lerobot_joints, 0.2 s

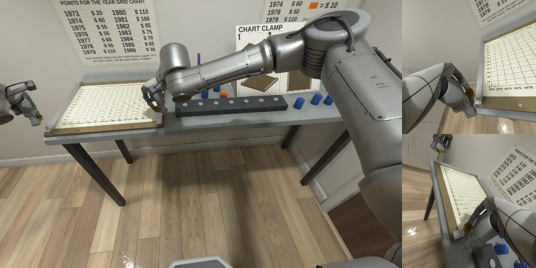R joints 94 35 -93 103 63 -45 57, 652 96 858, 0 0 -100, 71 71 0, 9, tips 17 33 122, 18 68 124, 7 48 68, -11 47 60. L joints 74 90 -89 111 54 -58 85, 648 505 857, 0 0 -100, -87 -50 0, 10, tips 17 -32 122, 18 -68 124, 7 -49 67, -11 -46 60. Torso joints 577. Base. Camera 134 -7 1275, 67 -8 -74, -12 -99 0
{"right_j1.pos": 94.1, "right_j2.pos": 35.1, "right_j3.pos": -92.6, "right_j4.pos": 102.6, "right_j5.pos": 62.5, "right_j6.pos": -45.1, "right_j7.pos": 57.3, "right_grip.pos": 9, "right_thumb_x.pos": 16.8, "right_thumb_y.pos": 32.8, "right_thumb_z.pos": 122.0, "right_index_x.pos": 18.3, "right_index_y.pos": 68.4, "right_index_z.pos": 123.6, "right_middle_x.pos": 7.2, "right_middle_y.pos": 48.1, "right_middle_z.pos": 68.0, "right_ring_x.pos": -10.8, "right_ring_y.pos": 47.1, "right_ring_z.pos": 60.1, "left_j1.pos": 74.1, "left_j2.pos": 89.6, "left_j3.pos": -89.3, "left_j4.pos": 111.2, "left_j5.pos": 53.7, "left_j6.pos": -57.5, "left_j7.pos": 85.1, "left_grip.pos": 10, "left_thumb_x.pos": 16.7, "left_thumb_y.pos": -32.2, "left_thumb_z.pos": 121.8, "left_index_x.pos": 18.4, "left_index_y.pos": -67.9, "left_index_z.pos": 123.7, "left_middle_x.pos": 6.6, "left_middle_y.pos": -48.6, "left_middle_z.pos": 67.5, "left_ring_x.pos": -11.5, "left_ring_y.pos": -46.4, "left_ring_z.pos": 59.9, "t1.pos": 577.2, "forward.pos": 0.0, "left.pos": 0.0, "turn_left.pos": 0.0}

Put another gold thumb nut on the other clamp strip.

{"right_j1.pos": 92.8, "right_j2.pos": 34.6, "right_j3.pos": -92.9, "right_j4.pos": 102.4, "right_j5.pos": 60.8, "right_j6.pos": -44.9, "right_j7.pos": 58.0, "right_grip.pos": 0, "right_thumb_x.pos": 17.6, "right_thumb_y.pos": 43.7, "right_thumb_z.pos": 118.9, "right_index_x.pos": 20.1, "right_index_y.pos": 57.3, "right_index_z.pos": 119.2, "right_middle_x.pos": 7.2, "right_middle_y.pos": 48.0, "right_middle_z.pos": 67.9, "right_ring_x.pos": -10.8, "right_ring_y.pos": 47.2, "right_ring_z.pos": 60.1, "left_j1.pos": 72.9, "left_j2.pos": 89.1, "left_j3.pos": -89.4, "left_j4.pos": 111.0, "left_j5.pos": 52.4, "left_j6.pos": -56.8, "left_j7.pos": 86.0, "left_grip.pos": 0, "left_thumb_x.pos": 15.7, "left_thumb_y.pos": -43.2, "left_thumb_z.pos": 118.7, "left_index_x.pos": 20.2, "left_index_y.pos": -57.4, "left_index_z.pos": 118.6, "left_middle_x.pos": 6.6, "left_middle_y.pos": -47.8, "left_middle_z.pos": 68.0, "left_ring_x.pos": -11.5, "left_ring_y.pos": -45.9, "left_ring_z.pos": 60.5, "t1.pos": 577.1, "forward.pos": 0.0, "left.pos": 0.1, "turn_left.pos": 0.0}
